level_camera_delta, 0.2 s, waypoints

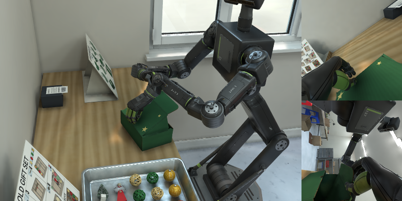R 41 813 1479, 1 30 -95, 81 -56 -17, 32, tips 16 23 124, 21 71 125, 4 70 126, -13 71 121, -28 73 110. L -57 878 1323, -8 100 -2, 92 8 38, 6, tips 15 -36 124, 21 -57 126, 4 -58 126, -12 -58 122, -28 -60 109. Base. Camera 1791, 1 51 86, 100 -2 0

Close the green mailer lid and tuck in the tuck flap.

R500499500500500501486t490505498i501494499l500500500 L502504501501499500503t501504501i500500500m500500500r500500500l500500500 B500500500
